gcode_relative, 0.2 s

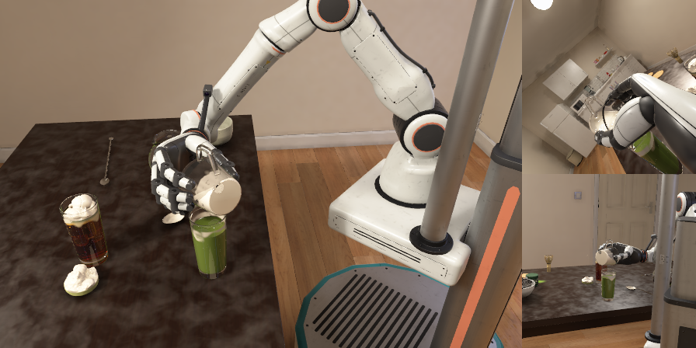R 258 496 233, -98 21 -2, 21 97 14, 71, tips 22 18 177, 31 110 178, 5 113 178, -18 106 172, -39 107 155. Camera -242 927 671, 55 -64 -54, -76 -65 -1

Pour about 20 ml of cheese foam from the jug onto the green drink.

G91 G1 X1.4 Y-0.1 Z0.2 A0.1 B0.7 C0.0 S56.6
